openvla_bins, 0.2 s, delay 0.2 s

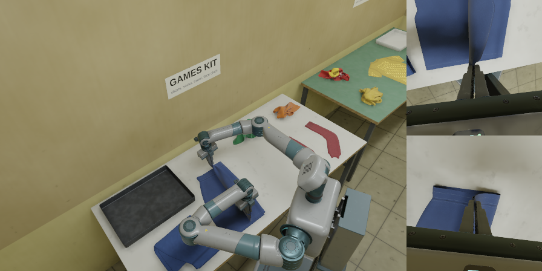R 51 182 2002, 18 64 75, 77 -56 30, 5. L 252 419 1679, 18 64 75, 77 -57 29, 4. Base. Camera 1625, -6 -72 -70

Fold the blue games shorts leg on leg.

128 128 128 128 129 127 0 128 129 128 128 128 128 11 128 128 128
